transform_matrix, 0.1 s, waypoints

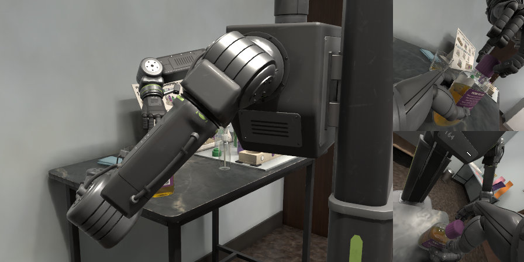R 419 -72 154, -3 5 -100, -68 73 6, 46, tips 12 10 104, 20 68 105, 5 69 105, -8 34 56, -18 33 50. L 419 -66 62, -59 -77 -22, -79 61 -3, 38, tips 12 -14 105, 16 -65 106, 3 -64 106, -11 -64 102, -24 -61 92. Base. Camera -190 805 397, 48 -85 -20, -87 -49 -1
right matrix: -0.733 -0.680 -0.027 0.419 -0.680 0.732 0.051 -0.072 -0.015 0.056 -0.998 0.154; gripper: 0.046; thumb: 0.012 0.010 0.104; index: 0.020 0.068 0.105; middle: 0.005 0.069 0.105; ring: -0.008 0.034 0.056; little: -0.018 0.033 0.050
left matrix: -0.162 -0.789 -0.593 0.419 -0.157 0.614 -0.773 -0.066 0.974 -0.032 -0.224 0.062; gripper: 0.038; thumb: 0.012 -0.014 0.105; index: 0.016 -0.065 0.106; middle: 0.003 -0.064 0.106; ring: -0.011 -0.064 0.102; little: -0.024 -0.061 0.092
base: 0.000 0.000 0.000

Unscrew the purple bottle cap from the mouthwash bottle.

right matrix: -0.962 -0.272 -0.027 0.419 -0.273 0.961 0.051 -0.073 0.012 0.056 -0.998 0.155; index: 0.020 0.069 0.105; middle: 0.006 0.068 0.105; ring: -0.008 0.034 0.055
left matrix: -0.159 -0.798 -0.581 0.419 -0.162 0.602 -0.782 -0.067 0.974 -0.030 -0.225 0.061; gripper: 0.023; thumb: 0.018 -0.068 0.073; index: 0.017 -0.033 0.095; middle: 0.004 -0.047 0.100; ring: -0.011 -0.057 0.101; little: -0.024 -0.057 0.091
base: 0.000 0.000 0.001
